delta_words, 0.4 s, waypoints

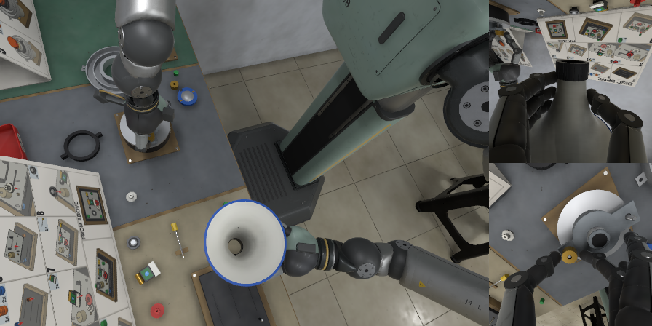R -85 679 310, 0 100 1, 16 -1 99, 25, tips 0 -23 145, 23 79 145, 0 20 146, -23 79 145. L 110 592 58, -99 12 10, -10 -3 -99, 38, tips 0 29 145, 23 -25 146, 0 -26 146, -23 -33 146. Base. Camera 766, 19 92 35, 98 -20 0

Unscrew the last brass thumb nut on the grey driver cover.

R near 1 cw 32 open 3t500499500i500522486m500501500r500520487 L right 0 close 15t500490498i500504499m500507499r500506499 B500500500
